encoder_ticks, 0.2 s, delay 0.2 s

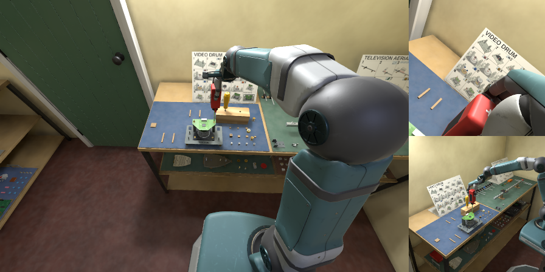R joints -22 14 99 30 12, 583 238 281, -4 12 -99, 98 22 -1, 36, tips 16 18 124, 21 69 125, 4 69 124. Torso joints 572. Base. Head 10 53. Camera 12 185 729, 59 11 -80, 18 -98 0
1794,2205,3175,2389,2189,36,16,18,124,21,69,125,4,69,124,572,0,0,2048,2163,2650

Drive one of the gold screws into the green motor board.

1797,2208,3189,2374,2225,21,18,47,117,20,51,120,5,60,122,571,0,0,2048,2161,2649
